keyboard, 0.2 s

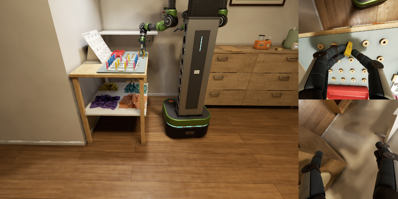R 343 220 1912, -36 73 58, -66 -64 39, 126, tips 0 -75 146, 12 74 147, -12 74 147. L -66 363 1758, 3 99 10, -23 11 -97, 14, tips 0 16 146, 12 -15 147, -12 -15 147. Base. Camera 1188, 0 48 88, 100 0 0

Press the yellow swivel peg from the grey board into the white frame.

L> x11 thumb 0 -4 0 index 0 3 0 middle 0 3 0
